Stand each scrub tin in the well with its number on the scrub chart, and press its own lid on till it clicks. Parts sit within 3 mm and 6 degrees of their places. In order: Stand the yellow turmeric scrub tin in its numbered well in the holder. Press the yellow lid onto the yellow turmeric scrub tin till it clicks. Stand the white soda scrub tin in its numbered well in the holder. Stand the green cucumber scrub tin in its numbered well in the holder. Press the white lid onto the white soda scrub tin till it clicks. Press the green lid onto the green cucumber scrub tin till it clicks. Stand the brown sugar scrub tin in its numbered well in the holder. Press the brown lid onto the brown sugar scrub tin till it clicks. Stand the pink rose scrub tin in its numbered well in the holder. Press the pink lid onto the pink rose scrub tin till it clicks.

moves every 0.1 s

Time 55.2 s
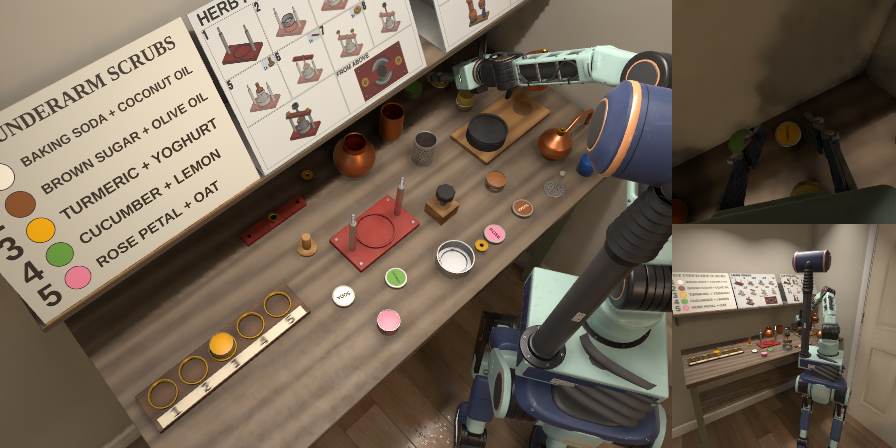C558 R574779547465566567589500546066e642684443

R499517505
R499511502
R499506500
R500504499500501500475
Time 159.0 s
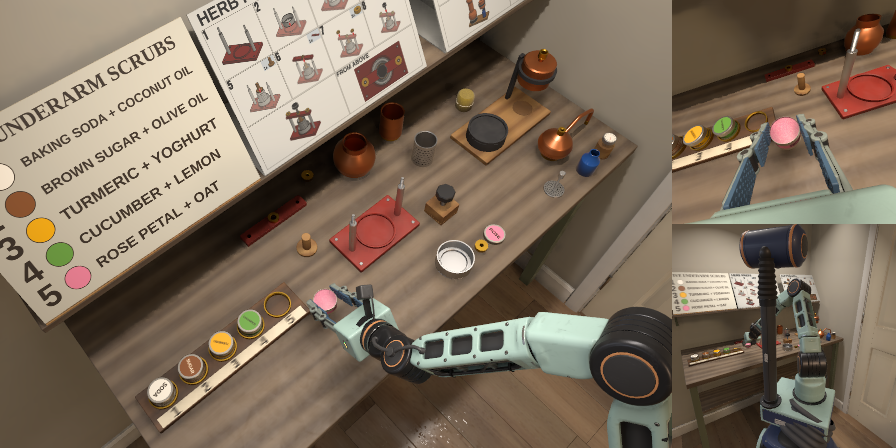C558 R495770376450560562578500562046e593669312

R452499508500494501500
R454501508500494501500
R461503507501495500500
R469503505501496500500
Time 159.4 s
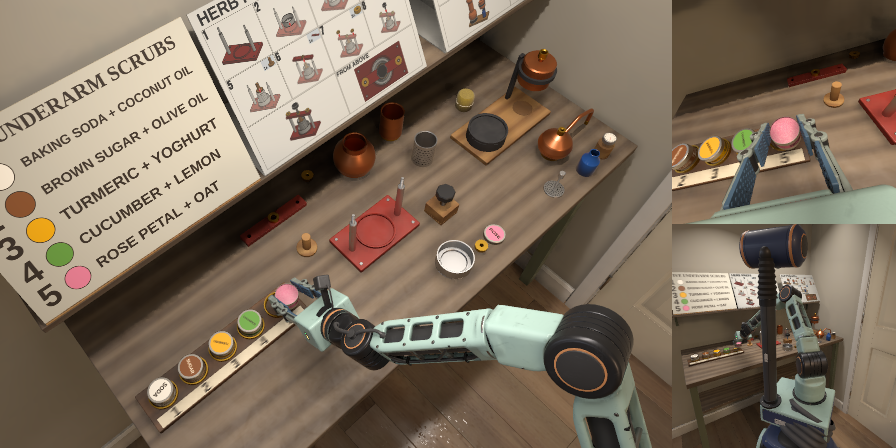C558 R476771379446561558573499568046e582677316

R480503503500497501500
R489503502
R496501502
hold
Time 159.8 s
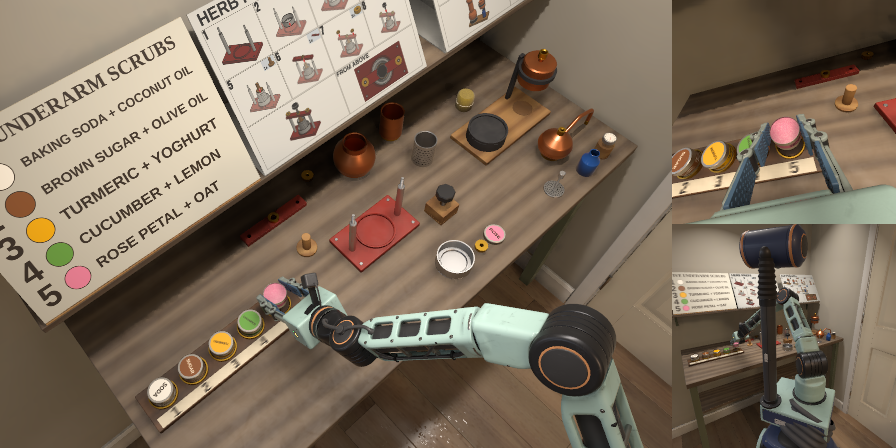C558 R472772381444560557572500570046e578680318

hold
hold
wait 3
R500508499
R500516499
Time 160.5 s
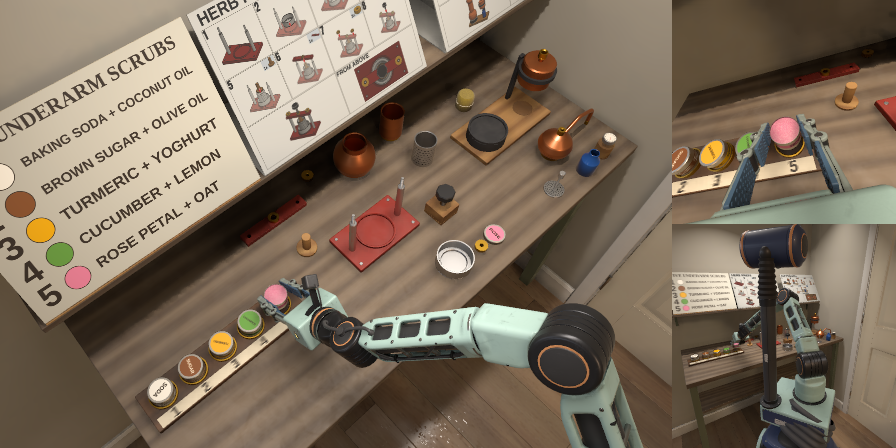C558 R472775380444560557572500570046e578681318

R500516499
R500512500
R500509500
R500508500500500500514e501507507
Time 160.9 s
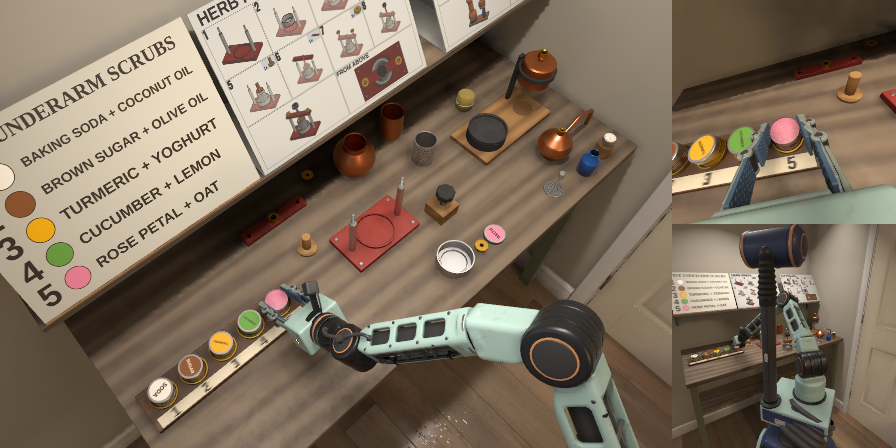C558 R472780380444560557572500570046e577684322

R500505500500500500509
hold
hold
hold
hold
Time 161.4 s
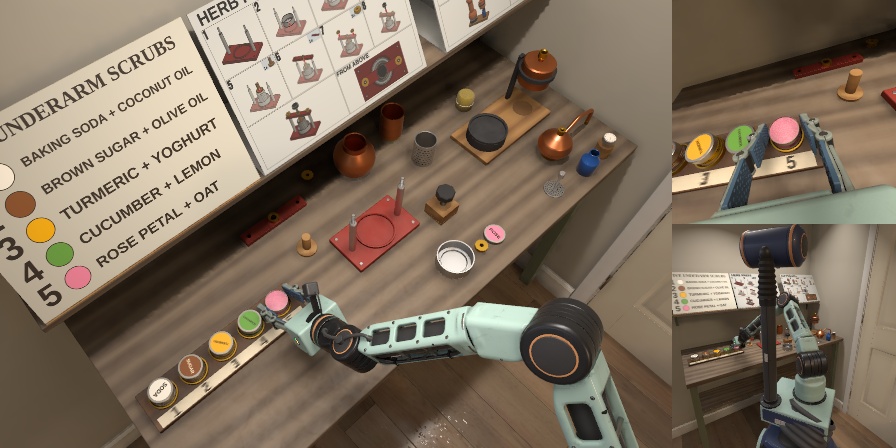C558 R472781380444560557572500570055e578686323

R500490499
R502478500
R513467504501503500500
R526466509500506499522
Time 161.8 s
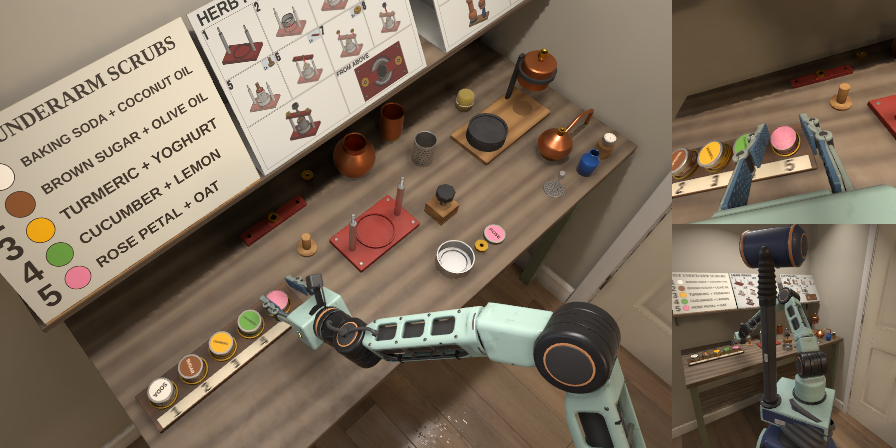C558 R476770381446560559574500567055e580680319

R539473514500510499500
R547483517500513500500
R551491519500514500500
R553494519500514500500
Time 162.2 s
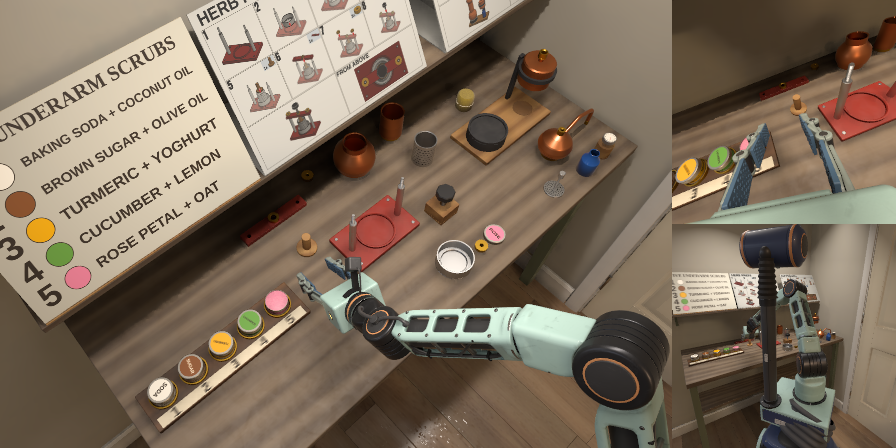C558 R497763388458560568585500552056e588670311

R553498519499514499500
R552500518499514499500
R551501518500514499500
R552503518500514499500
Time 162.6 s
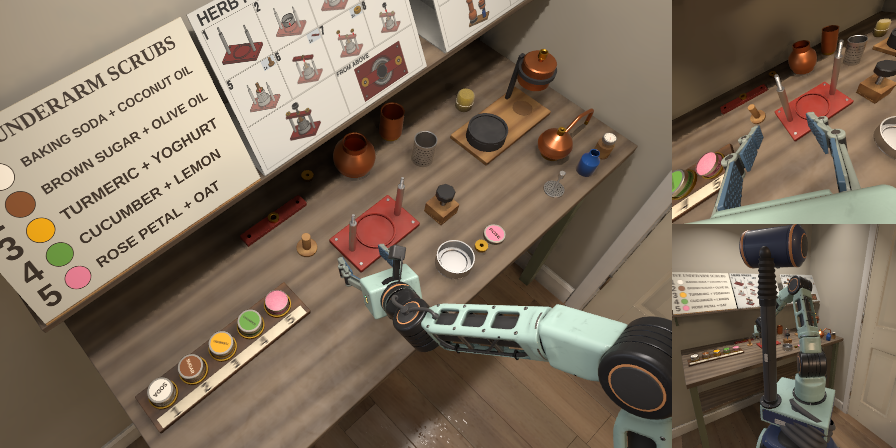C558 R520763396473560575594500534077e594666307

R552504518500514500500
R553505518500514500500e512499502
R552506519500514500500
R551508518499514499500
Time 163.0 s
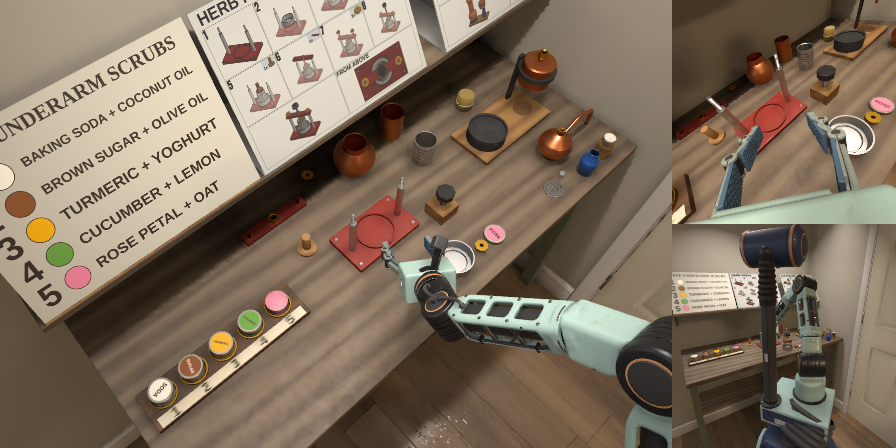C558 R543765404489561579599500513077e599665308

R551508518499514499500
R552508518500514500500
R552508518500514500500
R552508518500514500500
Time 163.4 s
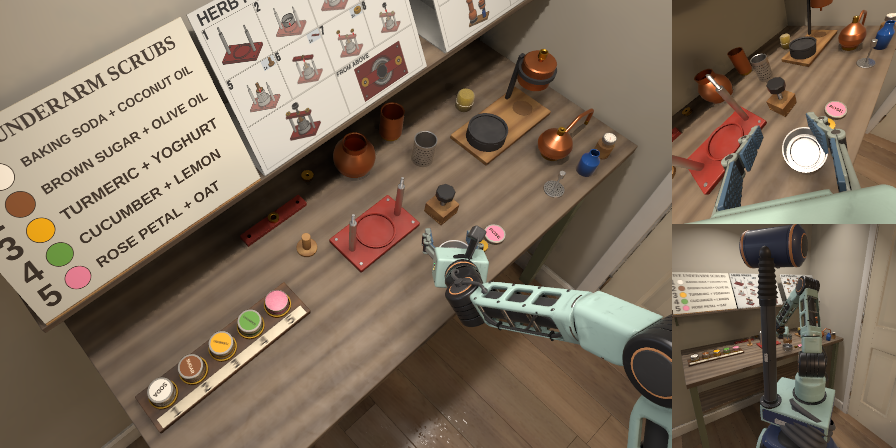C558 R566769412506561579600500492077e602666310

R551507518500514500500
R551506518500514499500
R545505515500512499500
R537504512500510500500
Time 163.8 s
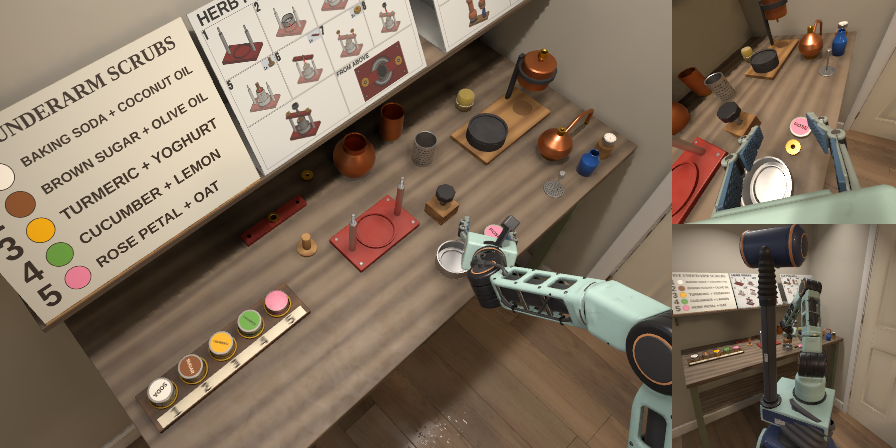C558 R586771419521561576596500473077e606668314

R525502508500507500500
R514501504500504500500
R506500501
hold
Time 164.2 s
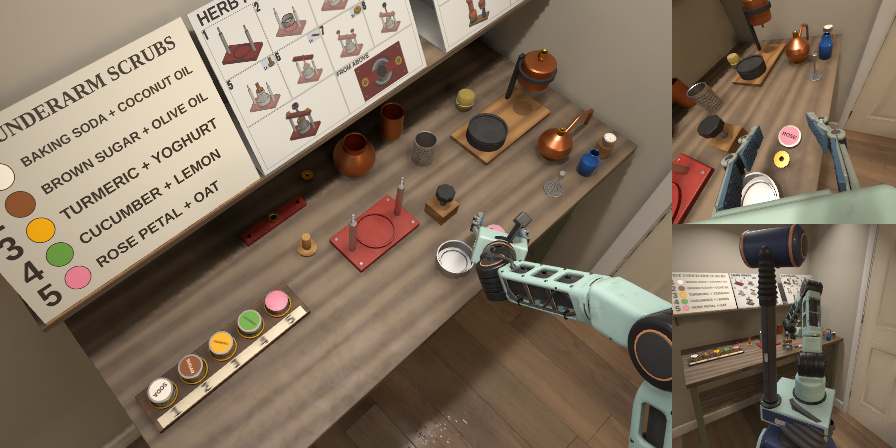C558 R592772421525561575595500468077e607669315

hold
hold
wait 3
R501508504
R502517508
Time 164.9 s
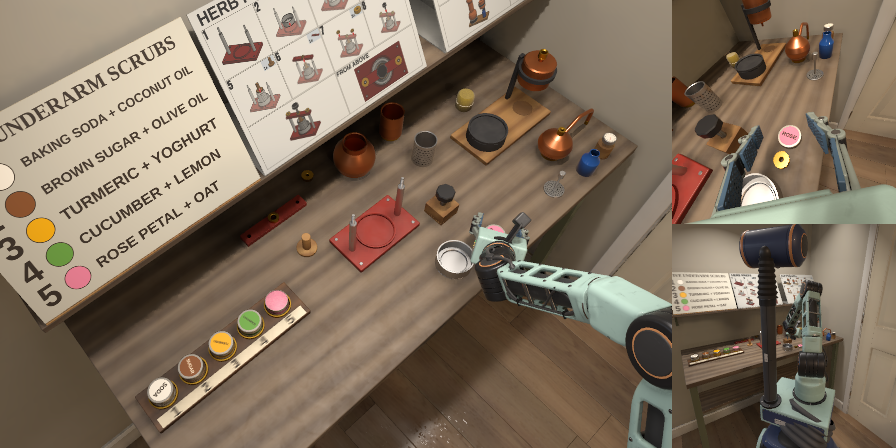C558 R592774422525561575595500468077e607670316

R503525508e503516518
R502527506
R502522504
R500515501500500500464
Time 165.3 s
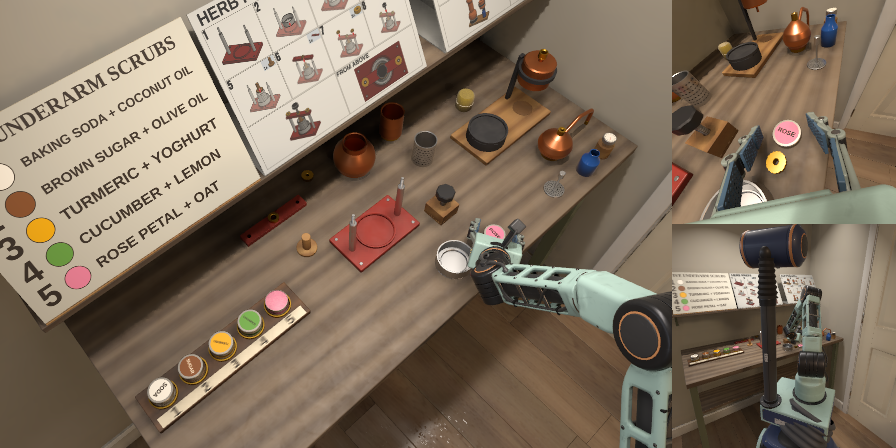C558 R593785424525561575595500468077e607677323

R500507499
R500503500
hold
hold
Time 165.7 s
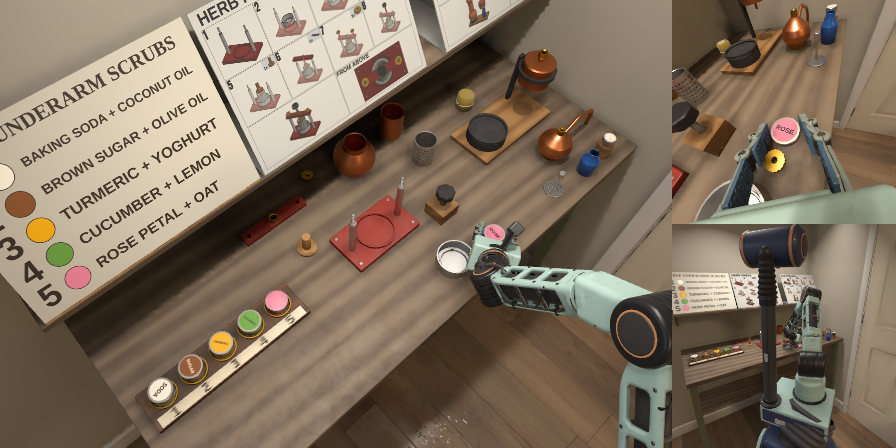C558 R593786424525561575595500468051e607678324

hold
hold
hold
R500499500
R500493500
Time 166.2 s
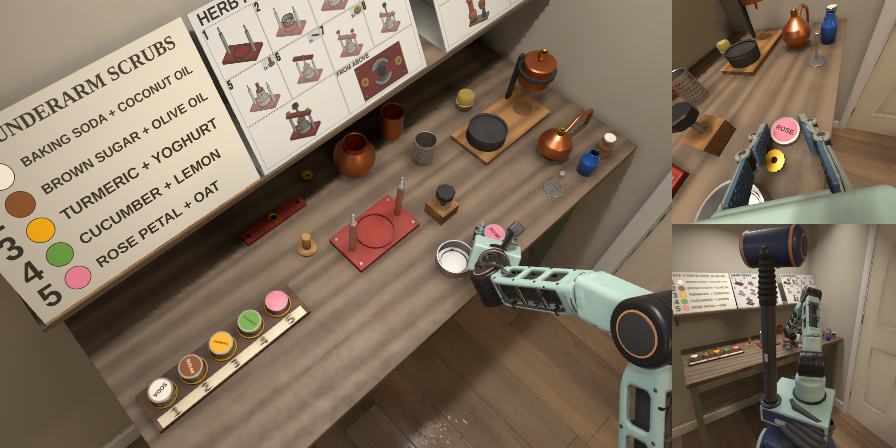C558 R593785424525561575595500468050e607678324

R499485500
R496477499
R493473497
R491476496
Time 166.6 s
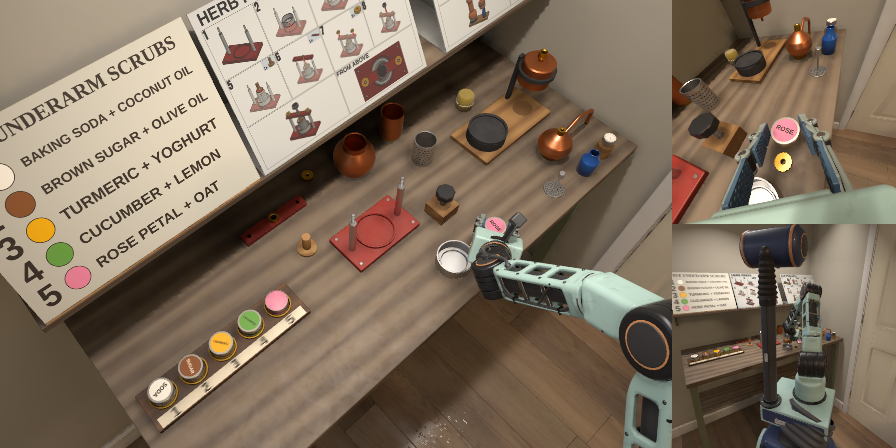C558 R591775423525561575595500468050e607673319

R491484497
R495493499
R498498500
hold
hold
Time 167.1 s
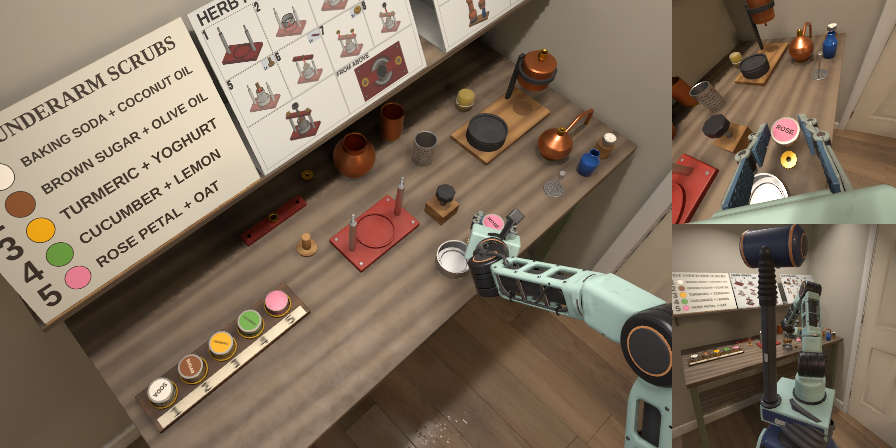C558 R589772423525561575595500468050e606671317

R491498496500497500500
R480496491500493500500
R467492486500489500500
R457491482500485500500
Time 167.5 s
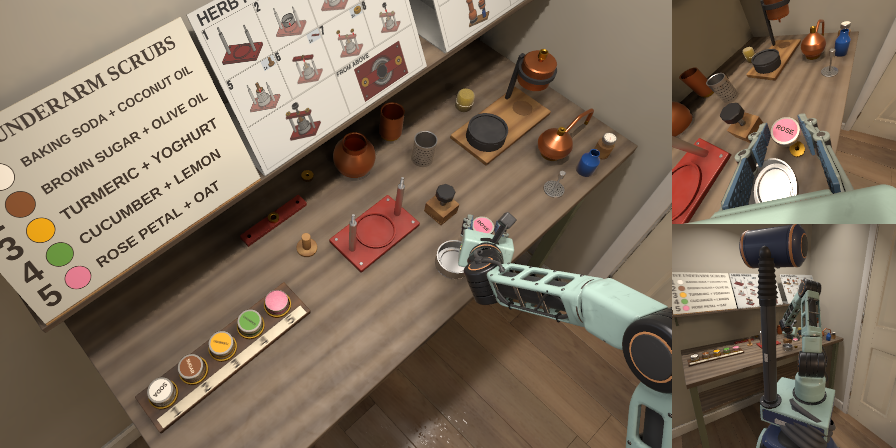C558 R581771419518561577597500478050e605668314

R452491481500483500500
R450493481500483500500
R449495481500483500500
R448496480500483500500e499497495
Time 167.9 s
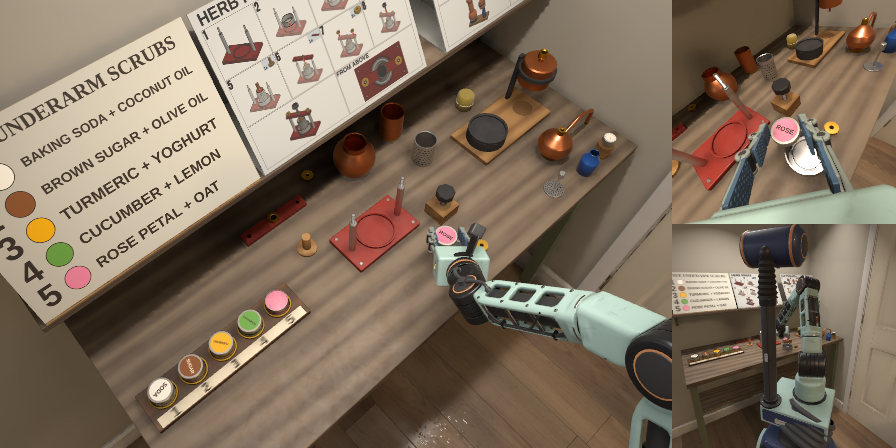C558 R559767411498561579600500503050e603665309

R449498480499482500500
R450498480499482501500
R450498480500483501500
R450498481500483500500
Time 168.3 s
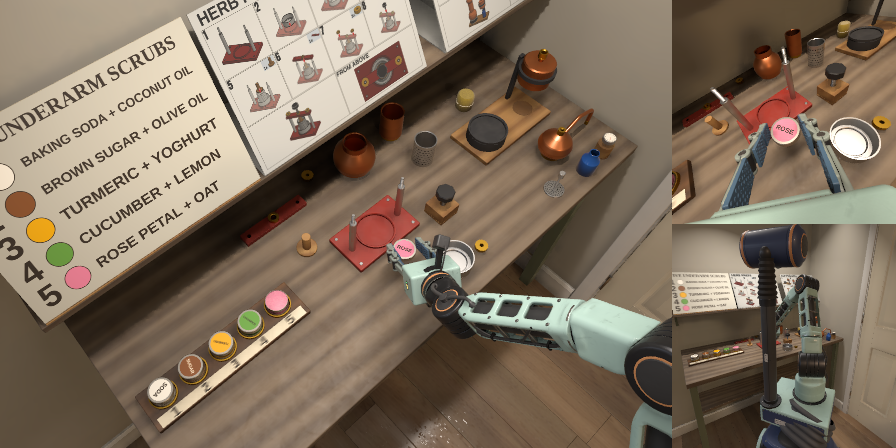C558 R537766402477561576596500529050e601665308

R449498481500482500500
R450498482500483501500
R448499482500483501500
R448501482500482500500
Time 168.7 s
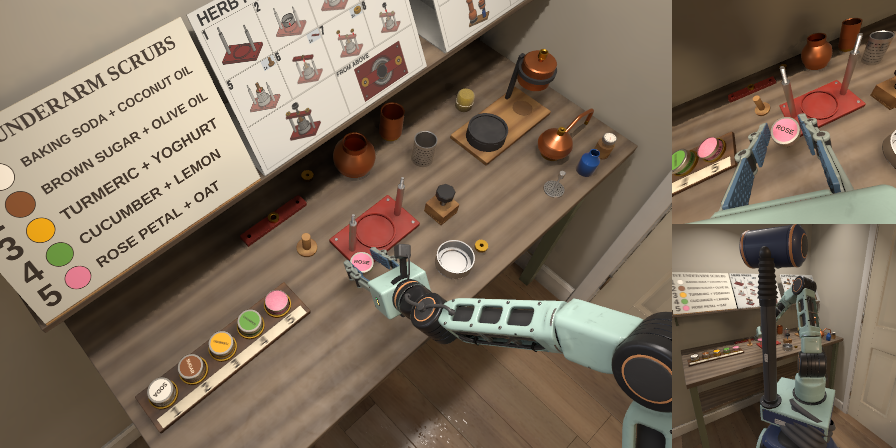C558 R514766394459562567585500553050e598666310

R448501481500482500500
R449502482500483501500
R449503482500483501500
R451504483500483500500
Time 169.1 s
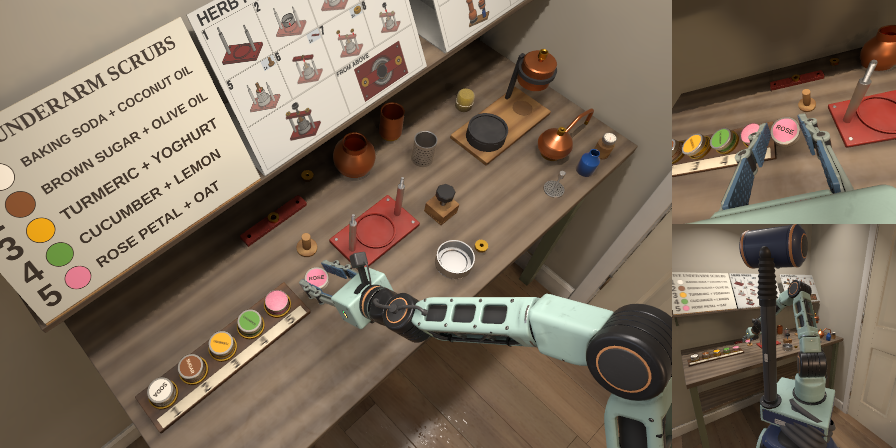C558 R491767386442562554568500573050e592671315

R456503484500485500500
R463503487500487501500
R475502491500491501500
R485501495500495500500
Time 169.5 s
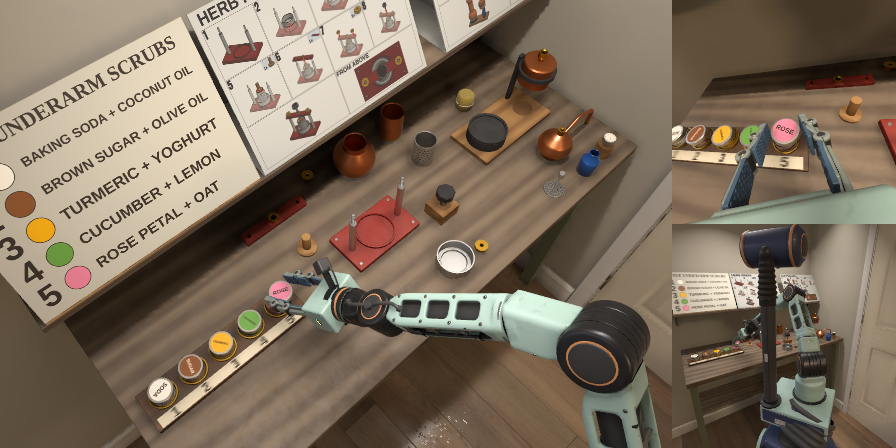C558 R475768380433562542553500585050e586676318

R493500498500498500500
hold
hold
hold
